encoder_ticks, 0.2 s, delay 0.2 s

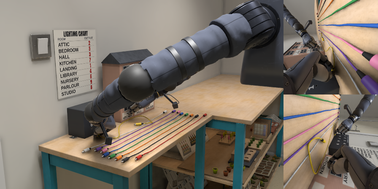R joints 74 26 -112 77 -23 -6 43, 657 -23 823, 79 9 -61, -10 99 1, 0, tips 13 43 124, 17 50 125, 6 45 63, -10 43 56, -22 42 51. L joints 54 48 -83 72 -36 27 31, 635 218 793, 75 -16 -64, 20 98 0, 1, tips 15 -35 124, 16 -57 126, 6 -44 72, -10 -40 64, -21 -39 58. Torso joints 704. Base. Camera -181 1057 1199, 57 -79 -21, -81 -58 -1
2892,2343,776,2926,1784,1979,2536,0,13,43,124,17,50,125,6,45,63,-10,43,56,-22,42,51,2667,2592,1106,2867,1639,2350,2401,1,15,-35,124,16,-57,126,6,-44,72,-10,-40,64,-21,-39,58,704,0,0,2048

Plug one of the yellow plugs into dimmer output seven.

2893,2342,776,2925,1784,1979,2536,0,18,66,112,21,25,112,6,44,63,-10,43,56,-21,41,51,2666,2591,1106,2865,1639,2351,2400,1,16,-42,122,18,-49,123,6,-44,67,-10,-40,60,-20,-40,54,704,0,0,2048
